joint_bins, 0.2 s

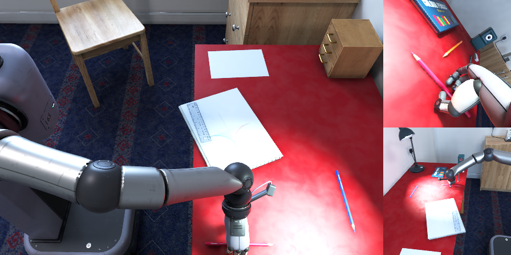R joints 99 24 47 57 86 80 -56, 604 -271 737, 1 0 -100, 1 -100 0, 10, tips 15 24 90, 15 55 91, 5 37 62, -8 34 56. Torso joints 640. Camera 497 -484 1523, -1 59 -81, 100 2 -1

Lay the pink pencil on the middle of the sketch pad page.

128 128 128 128 128 128 128 10 128 132 128 129 125 128 128 128 128 128 128 128 128
